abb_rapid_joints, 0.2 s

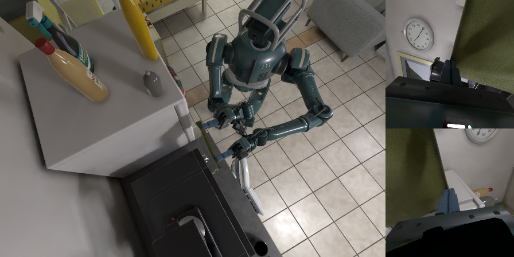R joints 61 -14 -31 91 -74 -94 -58, 553 -145 481, 63 -75 17, -10 13 99, 2. L joints 103 22 -92 77 -18 -12 28, 666 -54 480, 69 -69 20, 14 -14 -98, 2. Torso joints 450. Camera 785 -69 1215, -27 -16 -95, -29 95 -7
T_ROB_R: MoveAbsJ [61.1,-14.0,-31.5,91.3,-73.8,-93.7,-57.6], vmax, fine, tool0;
T_ROB_R: g_MoveTo 1.8;
T_ROB_L: MoveAbsJ [103.1,21.8,-91.9,77.2,-18.2,-12.0,28.1], vmax, fine, tool0;
T_ROB_L: g_MoveTo 1.6;
Set_torso [449.8];

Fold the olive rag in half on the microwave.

T_ROB_R: MoveAbsJ [68.1,-14.2,-29.6,81.6,-62.5,-92.9,-53.0], vmax, fine, tool0;
T_ROB_R: g_MoveTo 0.0;
T_ROB_L: MoveAbsJ [111.2,17.2,-103.5,67.9,-8.1,-12.5,28.8], vmax, fine, tool0;
T_ROB_L: g_MoveTo 0.0;
